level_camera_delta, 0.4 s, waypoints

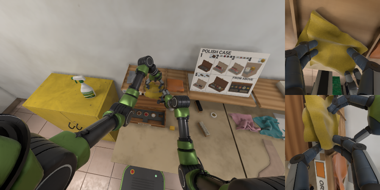R 140 654 504, -27 35 90, 6 -92 38, 18, tips 0 -26 147, 12 8 147, -12 8 147. L 88 663 568, 0 100 1, 100 0 -6, 66, tips 0 42 145, 12 -41 146, -12 -41 147. Base. Camera 1811, 0 80 59, 100 0 0

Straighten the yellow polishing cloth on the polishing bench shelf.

R500499504501500500482t500508499i500491500m500491500 L500503499500500500501t500500500i500500500m500500501 B500500500
